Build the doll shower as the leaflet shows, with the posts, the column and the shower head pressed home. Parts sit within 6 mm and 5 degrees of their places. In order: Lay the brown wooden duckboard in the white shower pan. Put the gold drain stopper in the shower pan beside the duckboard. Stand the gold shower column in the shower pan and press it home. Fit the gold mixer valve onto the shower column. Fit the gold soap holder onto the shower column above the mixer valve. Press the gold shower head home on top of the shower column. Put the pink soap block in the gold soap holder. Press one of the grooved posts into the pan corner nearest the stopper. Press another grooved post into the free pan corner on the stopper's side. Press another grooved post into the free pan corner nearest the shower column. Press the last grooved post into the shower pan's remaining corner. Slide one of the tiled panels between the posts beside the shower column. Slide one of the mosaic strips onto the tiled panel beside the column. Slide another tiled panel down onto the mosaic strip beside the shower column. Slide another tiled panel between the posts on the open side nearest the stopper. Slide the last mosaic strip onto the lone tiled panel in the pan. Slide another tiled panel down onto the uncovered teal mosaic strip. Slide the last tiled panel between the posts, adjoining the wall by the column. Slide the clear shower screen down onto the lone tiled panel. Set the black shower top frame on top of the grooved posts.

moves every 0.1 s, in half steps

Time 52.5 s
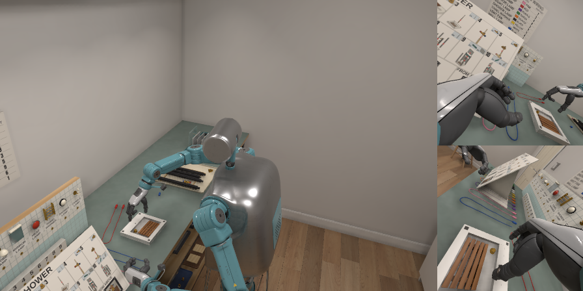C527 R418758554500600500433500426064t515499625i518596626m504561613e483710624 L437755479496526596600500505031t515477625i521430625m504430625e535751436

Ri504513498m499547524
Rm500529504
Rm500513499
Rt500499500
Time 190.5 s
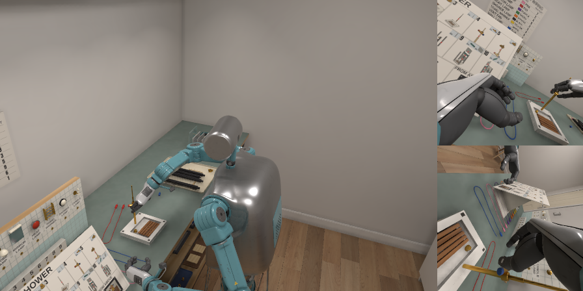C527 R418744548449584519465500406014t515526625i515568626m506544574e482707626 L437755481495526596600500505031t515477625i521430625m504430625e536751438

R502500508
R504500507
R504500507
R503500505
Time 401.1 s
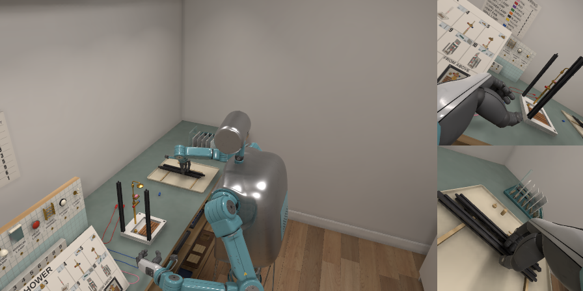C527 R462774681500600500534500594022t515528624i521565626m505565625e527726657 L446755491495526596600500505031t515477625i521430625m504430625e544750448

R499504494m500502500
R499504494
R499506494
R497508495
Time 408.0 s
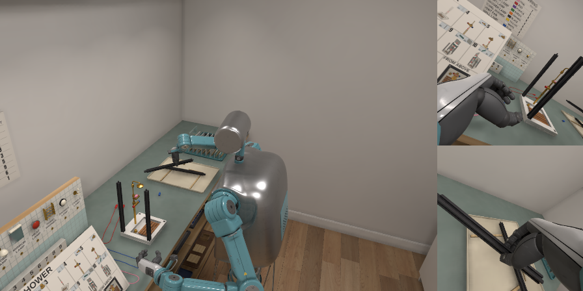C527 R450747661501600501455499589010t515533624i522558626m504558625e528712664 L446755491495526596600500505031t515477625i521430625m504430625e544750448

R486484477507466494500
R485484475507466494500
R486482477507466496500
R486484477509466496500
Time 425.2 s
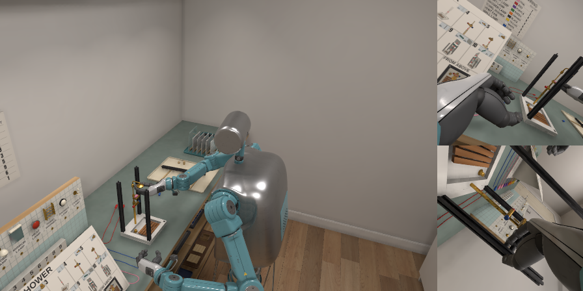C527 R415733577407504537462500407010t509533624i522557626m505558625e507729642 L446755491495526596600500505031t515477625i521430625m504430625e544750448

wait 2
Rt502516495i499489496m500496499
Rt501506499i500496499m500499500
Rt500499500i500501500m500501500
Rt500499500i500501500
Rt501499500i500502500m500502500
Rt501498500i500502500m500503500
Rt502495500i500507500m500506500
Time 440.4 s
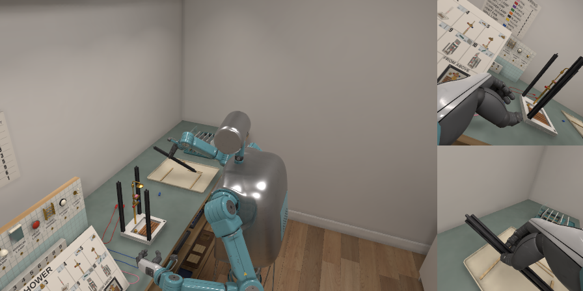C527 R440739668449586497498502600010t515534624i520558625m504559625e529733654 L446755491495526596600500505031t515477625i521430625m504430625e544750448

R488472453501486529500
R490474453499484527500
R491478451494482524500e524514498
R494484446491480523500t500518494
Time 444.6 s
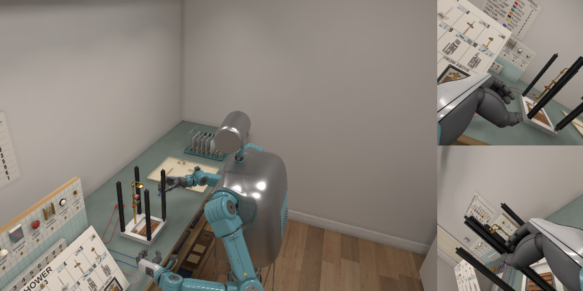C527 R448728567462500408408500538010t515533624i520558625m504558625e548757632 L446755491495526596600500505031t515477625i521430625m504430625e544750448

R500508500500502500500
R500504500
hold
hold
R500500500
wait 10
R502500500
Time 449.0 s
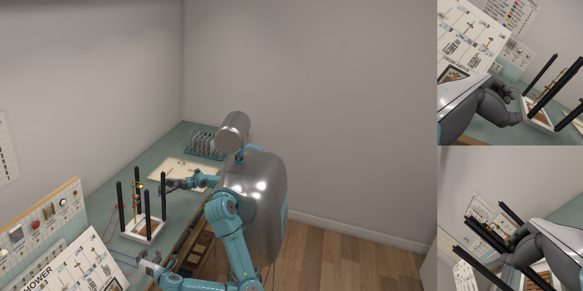C527 R448731567461499408408499539010t515533624i520558625m504558625e550757632 L446755491495526596600500505031t515477625i521430625m504430625e544750448

hold
hold
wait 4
R500500500
R500504500
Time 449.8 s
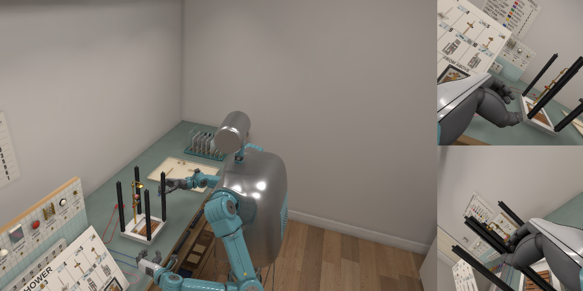C527 R448731567461500408408500539010t515533624i520558625m504558625e550757632 L446755491495526596600500505031t515477625i521430625m504430625e544750448

R500506500
R502508500
R502510500
R500512500
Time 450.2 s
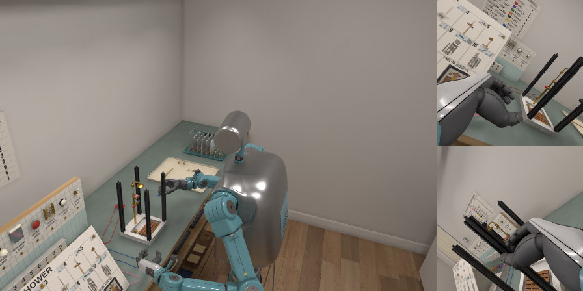C527 R448732567461499408408499539010t515533624i520558625m504558625e550757632 L446755491495526596600500505031t515477625i521430625m504430625e544750448

R500514500
R500514500
R500516500
R498518500
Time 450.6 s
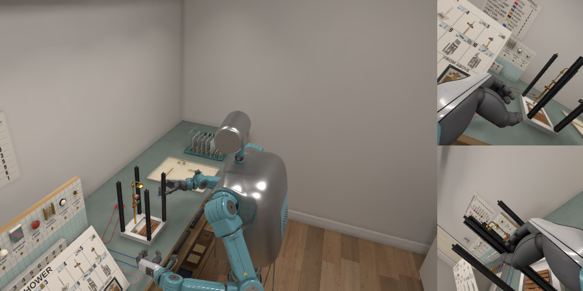C527 R448732567461498408408499539010t516533624i520558625m504558625e551757632 L446755491495526596600500505031t515477625i521430625m504430625e544750448

R498520500
R498520500t499518493
R498520500
R498520500
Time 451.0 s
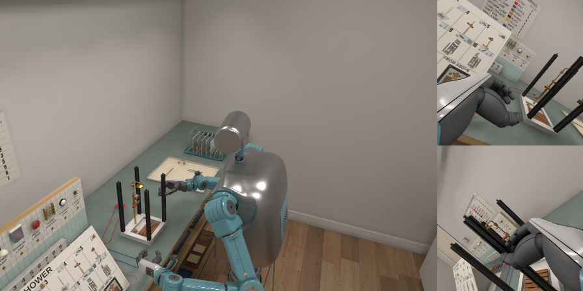C527 R448734567461498408408499539009t516534624i520558625m504558625e551757632 L446755491495526596600500505031t515477625i521430625m504430625e544750448

R500522500
R498524500
R498526500
R498528500t500518493
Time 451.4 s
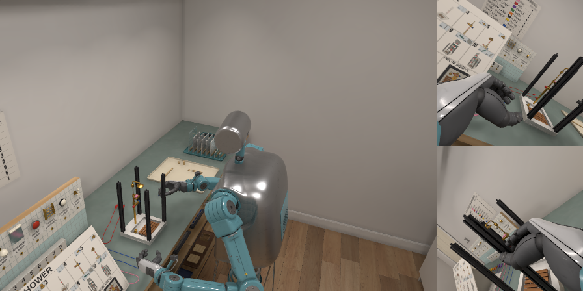C527 R448734567461498408408498539009t518534624i520558625m504558625e551757632 L446755491495526596600500505031t515477625i521430625m504430625e544750448

R500528500
R500528500
R498528500
R498526500
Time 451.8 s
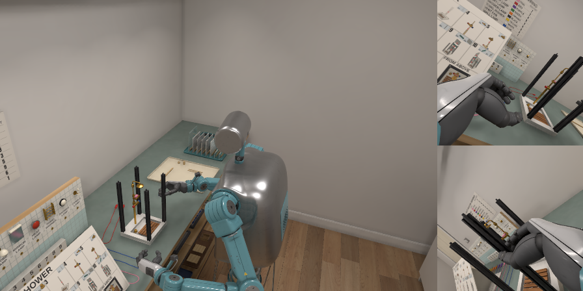C527 R448735567461497408408498539009t521534624i520558625m504559625e551757632 L446755491495526596600500505031t515477625i521430625m504430625e544750448

R498500500500500500500
hold
hold
hold
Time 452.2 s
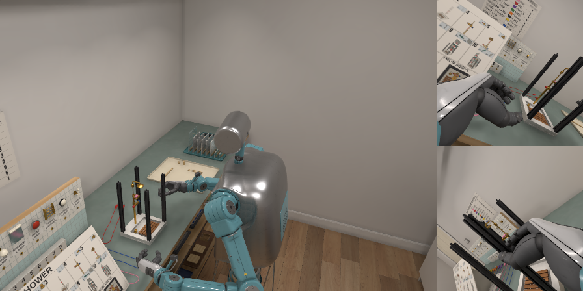C527 R448735567461497408408497539009t520534624i520558625m504559625e551758632 L446755491495526596600500505031t515477625i521430625m504430625e544750448

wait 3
R500502500
hold
R500498500t499518493
R500496500
R500496500
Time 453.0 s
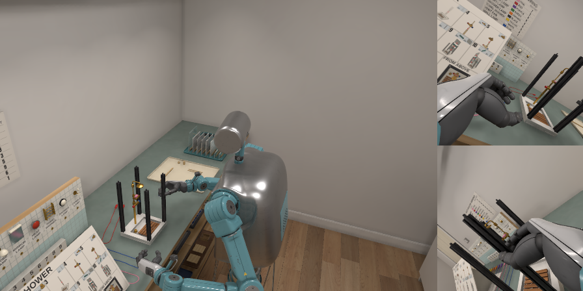C527 R448734567461498408408498539009t520534623i520558625m504559625e551758631 L446755491495526596600500505031t515477625i521430625m504430625e544750448

R500494500
hold
R500494500
hold
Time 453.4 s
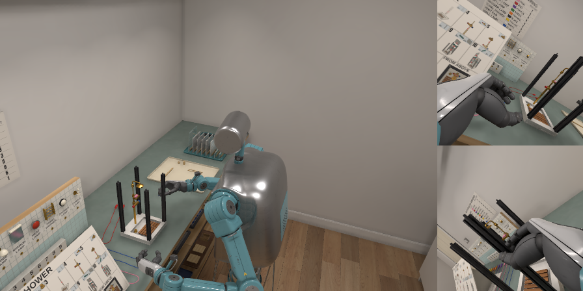C527 R448734567461498408408498539009t519534623i520558625m504559625e551758631 L446755491495526596600500505031t515477625i521430625m504430625e544750448

hold
hold
R500500500
R500504500t501519493
hold
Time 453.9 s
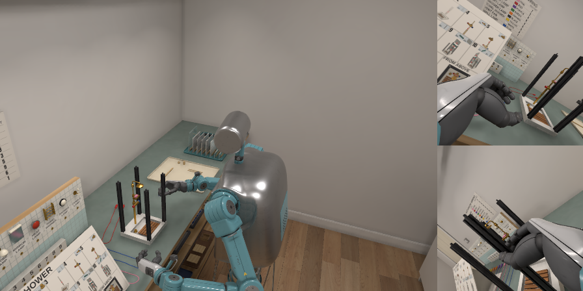C527 R448734567461497408408498539009t519534623i520558625m504559625e551758631 L446755491495526596600500505031t515477625i521430625m504430625e544750448

hold
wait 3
R502502500
R502504500
hold
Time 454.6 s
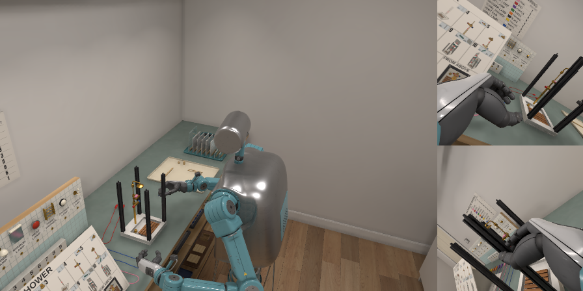C527 R448734567461497408408498539009t520534623i520558625m504559625e551758632 L446755491495526596600500505031t515477625i521430625m504430625e544750448

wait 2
Rt500510497i500494498m500497499
Rt499500500i499500500m500499500
Rt500499500i500501500m500501500
Rt500498500i500502500m500502500
Rt500498500i500502500m500502500
Rt499498500i500503500m500503500
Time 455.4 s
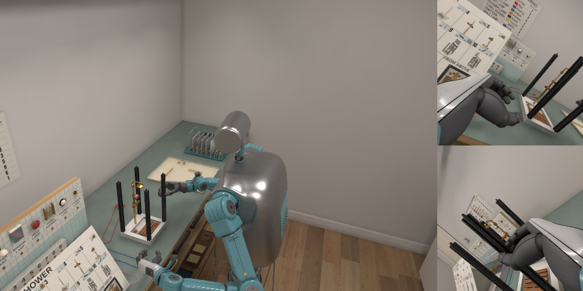C527 R448735567461497408408498539015t521531624i520561625m504561625e552758632 L446755491495526596600500505031t515477625i521430625m504430625e544750448

Rt497493500i500508500m500508500
Rt496494500i501508500m500508500
Ri501506500
Rt497498500
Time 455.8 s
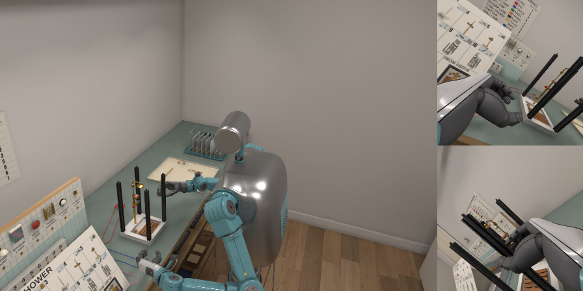C527 R448735567461497408408498539029t516525624i521569625m504569625e552758632 L446755491495526596600500505031t515477625i521430625m504430625e544750448

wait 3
R502500501
R503498505
R505498513
R505496519500500502500
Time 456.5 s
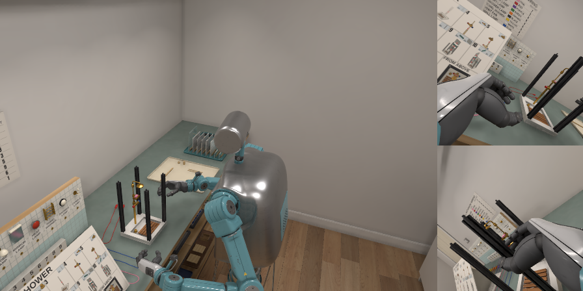C527 R449735568461497408408498539030t516524624i521569625m504569625e552757633 L446755491495526596600500505031t515477625i521430625m504430625e544750448

R507496527502500501500
R509496535506500499500
R507498544511500495500t499501501i500499500
R504500548516498492500m501499500
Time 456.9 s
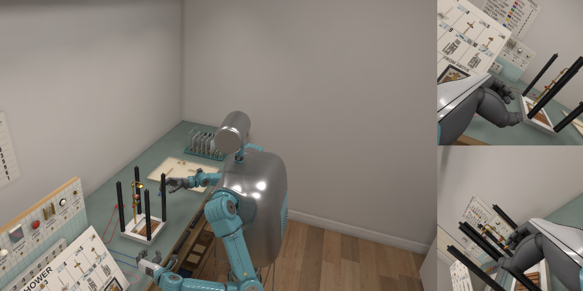C527 R450734575461502408408497539030t515524624i521569625m504569625e554752641 L446755491495526596600500505031t515477625i521430625m504430625e544750448

R500502558524498488500t500503500i500497500m501498500
R500506564530498486500t500502500i500498500
R498506566531498486500
R498506566531498486500
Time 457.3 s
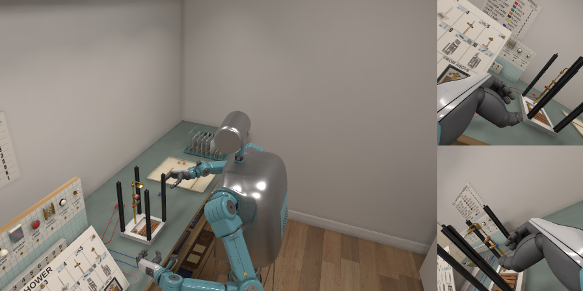C527 R450736588463524410407498537025t515527624i521567625m505567625e554737656 L446755491495526596600500505031t515477625i521430625m504430625e544750448

R501508568533498485500m500499500
R505512569533498485500
R510514570533498485500
R513518569534498487500
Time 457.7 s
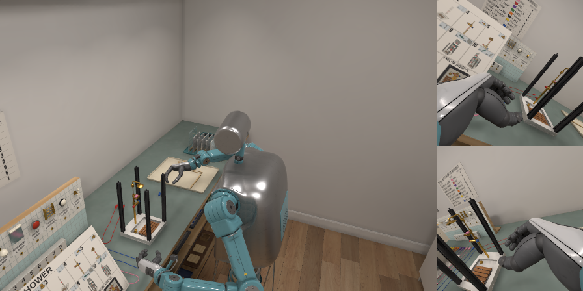C527 R452739603468548418407500536025t515527625i521567625m505567625e555720666 L446755491495526596600500505031t515477625i521430625m504430625e544750448

R517522568534498487500
R522524569534498487500
R520524569534498487500
R519524567534498487500
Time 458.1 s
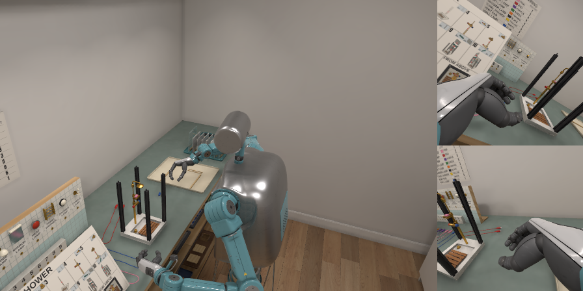C527 R456745618475570433406499534025t515527625i521567625m505566625e559710670 L446755491495526596600500505031t515477625i521430625m504430625e544750448

R519524567534498487500
R520524569536500487500t500501500
R520524569534500487500
R522526569534498487500i500499500
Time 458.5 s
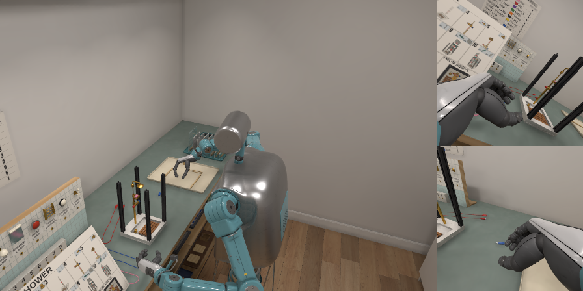C527 R460751634483586452406500534024t515527625i521567625m505566625e562705671 L446755491495526596600500505031t515477625i521430625m504430625e544750448

R524524570532498488500m500499500
R529522571528500489500t500501500m499500500
R533522574527500491500t500505499i500497500m500498500
R536522577525500492500t500503500m500498500
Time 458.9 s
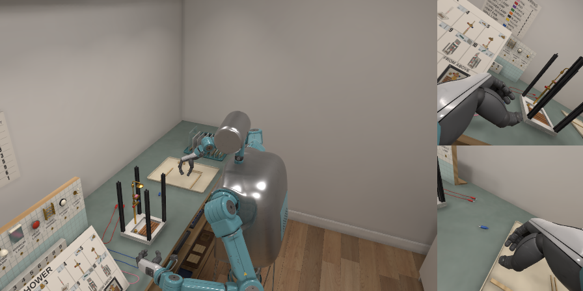C527 R467756650490596472406500533022t515528624i521565625m504566625e566701671 L446755491495526596600500505031t515477625i521430625m504430625e544750448

R539520579521500493500t500506498i500496499m500498499
R541518578521500493500t500501500i501498500m500498500
R541518578521500493500t500502499i500498499
R540518576519500493500t500506499i500495499m500497500
